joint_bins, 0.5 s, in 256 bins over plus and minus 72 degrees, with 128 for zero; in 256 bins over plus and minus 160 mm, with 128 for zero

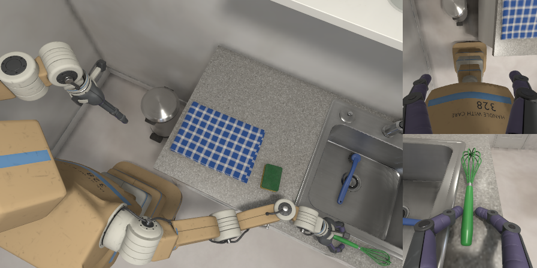R joints 30 39 37 52 36 -46 93, 288 -897 924, 3 -82 -57, -100 -3 0, 19, tips 0 -20 145, 0 17 145. L joints 168 -13 -127 79 -20 81 -55, 284 -15 1244, 0 0 -100, 0 -100 0, 126, tips 0 75 146, 0 -74 147. Torso joints 510. Camera 142 -389 1956, 27 12 -96, 43 -90 1

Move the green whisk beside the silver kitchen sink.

128 128 128 128 128 128 128 92 128 122 129 128 132 128 128 128 128 128 128 128 128 255 128 128 128 128 128 128 128
